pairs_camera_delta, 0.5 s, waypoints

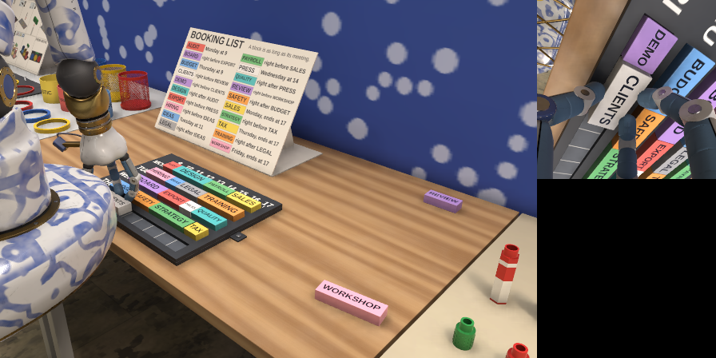R -300 31 1010, 11 84 54, 67 -46 58, 31, tips 0 -31 147, 16 11 147, -17 11 148. Base. Camera 514, 1 -90 -44

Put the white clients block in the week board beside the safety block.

position x=-2 y=+1 z=+1 rotation rx=-0.2 ry=-0.4 rz=+0.5 grip=-14 thumb thumb_x=+0 thumb_y=+9 thumb_z=-3 index index_x=-1 index_y=-6 index_z=-1 middle middle_x=+1 middle_y=-6 middle_z=-1 | base forward=+0 left=+0 turn_left=+0.0
